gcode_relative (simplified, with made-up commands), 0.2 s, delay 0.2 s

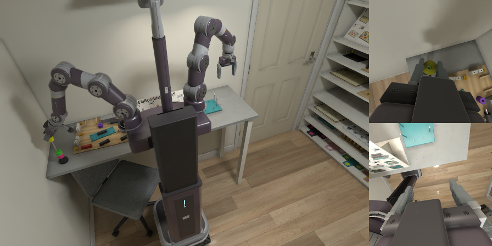R 230 -470 387, 0 0 -100, 0 -100 0, 94. L 271 663 222, 29 59 -76, 90 -44 0, 32. Base. Camera -912 182 1094, 73 -22 -65, -33 -94 -5

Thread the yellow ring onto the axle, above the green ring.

T2 G91 G1 X0.5 Y-0.4 Z-2.6 A0.0 B0.0 C0.0 S0.0
